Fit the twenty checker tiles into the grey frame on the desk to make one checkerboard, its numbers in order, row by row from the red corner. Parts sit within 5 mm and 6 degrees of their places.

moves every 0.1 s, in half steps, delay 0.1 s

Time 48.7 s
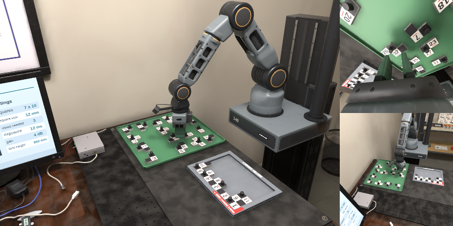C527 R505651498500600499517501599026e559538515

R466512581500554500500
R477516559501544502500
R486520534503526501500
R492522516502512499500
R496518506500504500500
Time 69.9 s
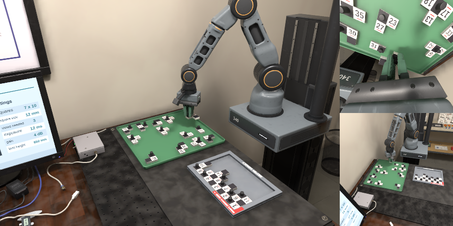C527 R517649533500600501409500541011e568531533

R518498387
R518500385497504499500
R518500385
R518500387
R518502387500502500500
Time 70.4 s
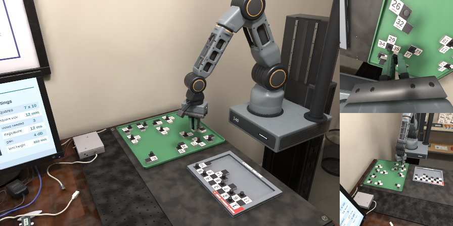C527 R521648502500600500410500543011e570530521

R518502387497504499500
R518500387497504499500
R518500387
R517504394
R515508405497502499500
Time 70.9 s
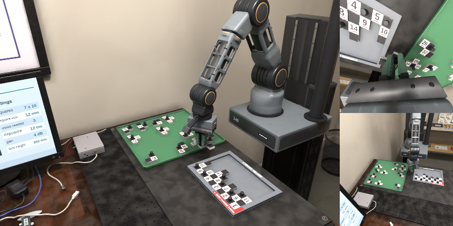C527 R526648469500600501411499545011e570535505

R512512424497504499500
R508516441
R505520465
R502524484
R500532494
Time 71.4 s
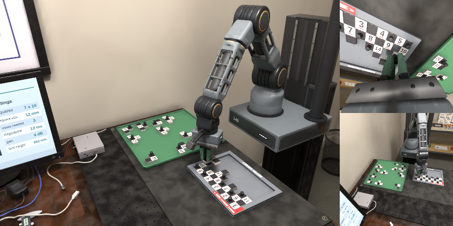C527 R528653455500600500412500547011e568540496

R499538498
R500528500
R498512501
hold
R500500500
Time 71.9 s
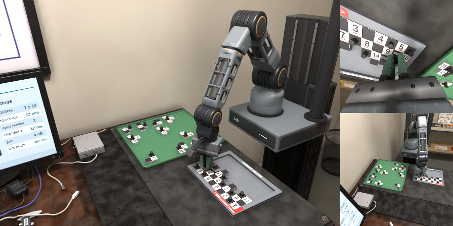C527 R528659455500600500412500547011e566543494

hold
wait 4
R500502500503502501500
R498504501505502502500
R500508500
R500512500
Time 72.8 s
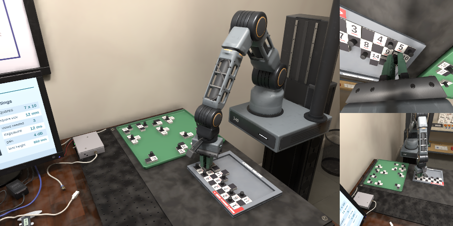C527 R528660455499600502412499547011e566544493

R500512500
R497510499500500500514
R499506498500500500508
hold
hold
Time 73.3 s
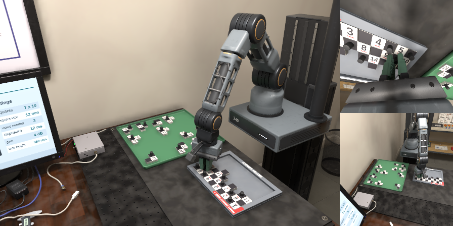C527 R527662455499600502412498547011e564545492

hold
hold
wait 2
R500486500
R500474500
R500474500
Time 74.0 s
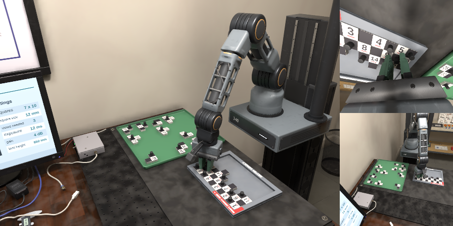C527 R528661455499600502412498547019e565545492

R499480503500500500507
R495476513
R489472531
R479476554
R470484575
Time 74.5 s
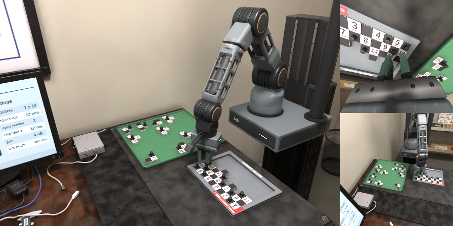C527 R526654458499600502412498547022e567540497

R464492591
R460494603
R458498608
R457500611
R458500608
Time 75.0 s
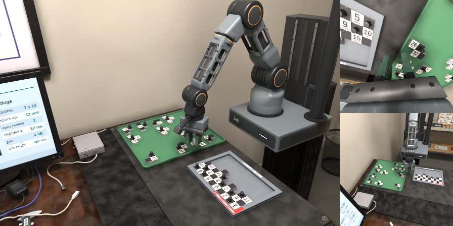C527 R517651483499600501412499547026e565536510

R458500608500500500500
R456500609
R456500609
R458500608
R458500608
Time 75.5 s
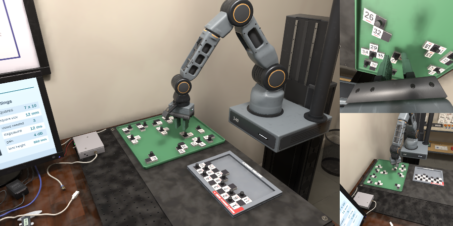C527 R507651513500600500412500547026e560536523

R456500609
R455502607
R459504601
R464508592
R470512575
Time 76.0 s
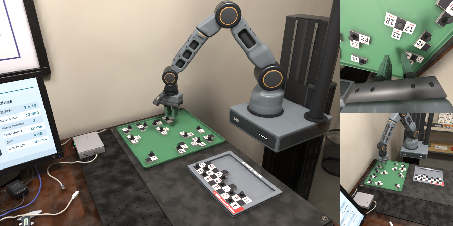C527 R496652542500600500412500547026e554539536

R477516555500500500500
R486520534
R493522516
R497516503
R498510501
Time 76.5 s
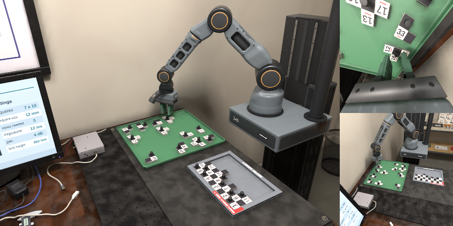C527 R491656555500600500412500547026e549545543

hold
R500502500
hold
hold
R500512500
R499524498500500500474
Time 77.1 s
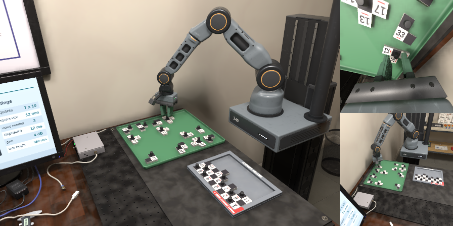C527 R491658555500600500412500547026e548545543

R499526498
R500518500
R500508500
hold
hold
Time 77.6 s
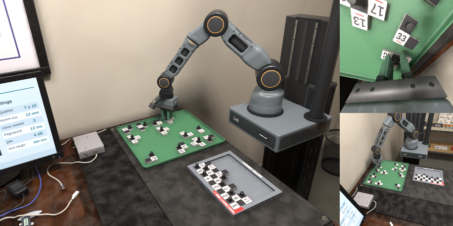C527 R491663555500600500412500547015e545548543

hold
hold
hold
R500488500
R500472500
R503460501
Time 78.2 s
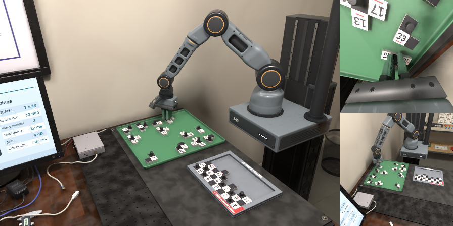C527 R491662555500600500412500547011e546548543

R504454498
R507458486500506500500
R516466470500516500500
R527476446500526500500
R540484423499534498500
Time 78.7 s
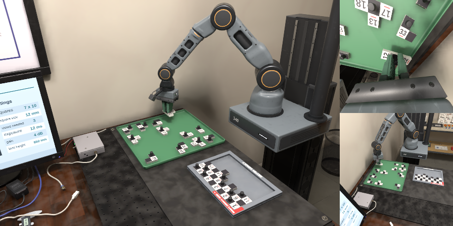C527 R493651552500600500415500552011e553541541

R548492407499536498500
R554496396498538501500
R557498392498538501500
R559498390497538499500
R559500390497538499500
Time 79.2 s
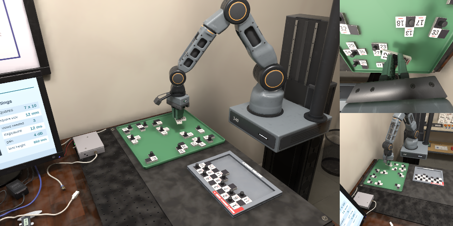C527 R507648523499600501440499580011e563533527

R559500390497538499500
R559500390497538499500
R559500390497538499500
R559500390497538499500
R559500390497538499500
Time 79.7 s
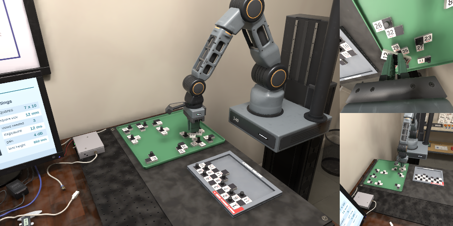C527 R521648496499600500470499595011e569532517

R558500388499538498500
R559502390499538498500
R560502389497538499500
R560500387497538499500
R558498388497538499500
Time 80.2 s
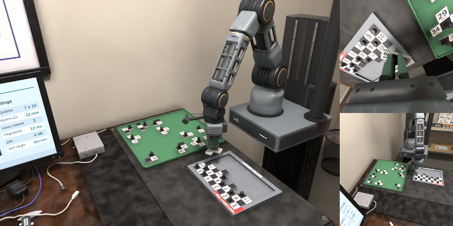C527 R536649466499600501506499600011e575533504

R557500390497538499500
R555504397499536498500
R551508403499536498500
R540512423497534499500
R529516443497528499500
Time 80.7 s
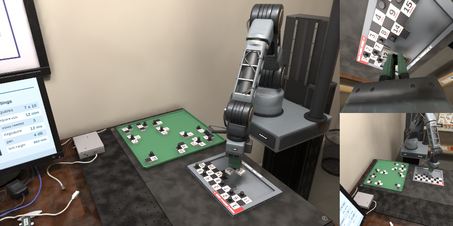C527 R551649437500600501540499592011e580539490

R516520465499518498500
R508524484500508500500
R502532495
R499536498
R499528498
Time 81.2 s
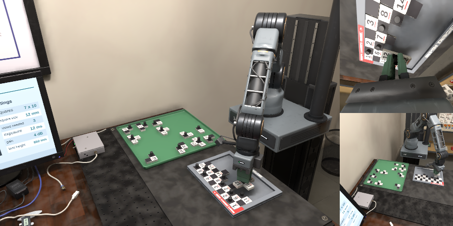C527 R555657428500600500553500585011e579546481

R500512500
hold
R498500501
hold
R500500500
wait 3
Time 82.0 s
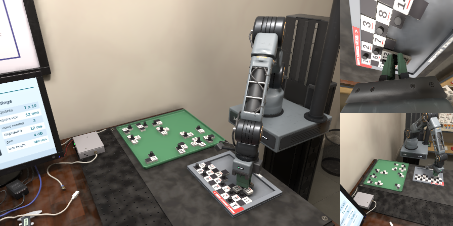C527 R555660428500600500553500585011e579547480

R500500500502500499500
R500502500504502498500
R500506500
R501512502
R498514501
R496512502500500500515
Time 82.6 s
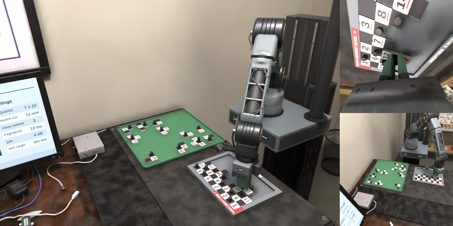C527 R555661428500600502554498584011e579548479

R496506502500500500508
hold
hold
hold
hold
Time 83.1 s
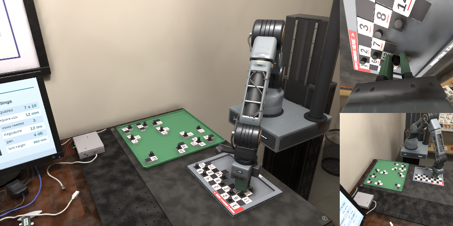C527 R554663428500600502554498584019e578549479

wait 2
R500486500
R500472500
R500472500
R499478503500500500507
R492476512500504500500
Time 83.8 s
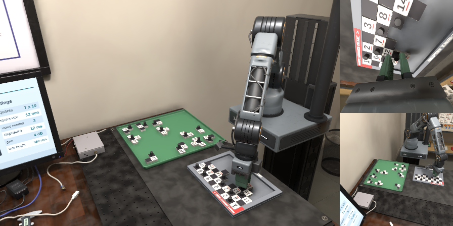C527 R554658428500600502554498584019e579546481

R481472527500510500500
R465476547500518500500
R453484565500522500500
R440490581500524500500
R433496590500524500500
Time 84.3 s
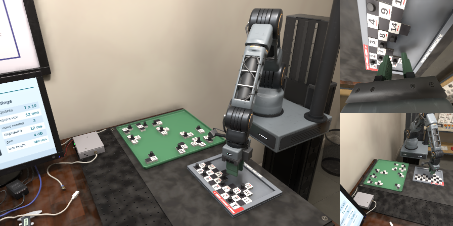C527 R547652438500600501563499577026e577541489

R430498593500524500500
R430498593501524502500
R430500593501524502500
R430502593501526502500
R429502596501526502500
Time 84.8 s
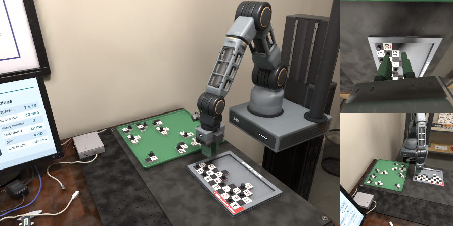C527 R529651464501600501580499561026e570537501

R429500596501524502500
R429500596500524500500
R429500596500524500500
R427500597501524502500
R429500596503524501500
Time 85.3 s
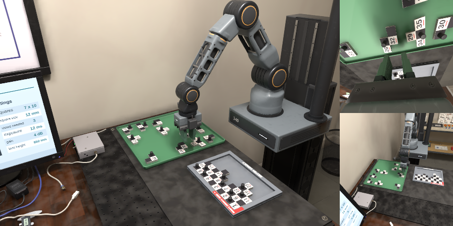C527 R511651491501600500592500540026e562537513

R428500594503526501500
R428500594501526502500
R432504588501524502500
R438508581500524500500
R451512565500522500500
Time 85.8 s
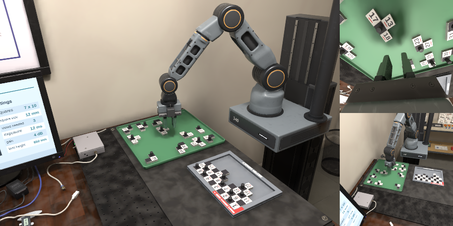C527 R493652517500600500598500517026e552541525

R465516547501516502500
R478520526501510502500
R488522513
R495516504500502500500
R500510500
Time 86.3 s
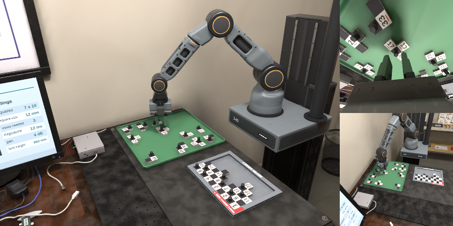C527 R485656528500600500600500504026e546547530

R500504500
hold
hold
hold
R500514500
R500526500500500500474
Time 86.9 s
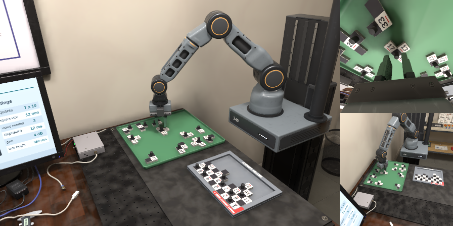C527 R485658528500600500600500504026e544548530

R500526500
R500518500
hold
hold
R500500500
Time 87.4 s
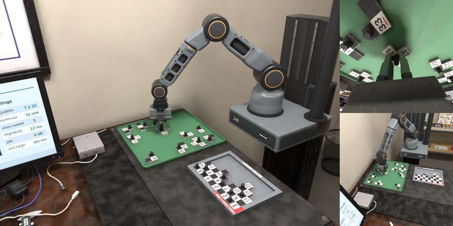C527 R485663528500600500600500504012e542550530

hold
hold
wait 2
R500486500
R500472500
R500458500
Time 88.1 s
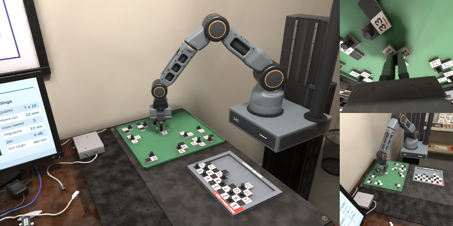C527 R485662528500600500600500504011e543550530

R502452499502498499500
R509458490502486499500
R517468478500472500500
R528476463500452500500
R540482449500436500500
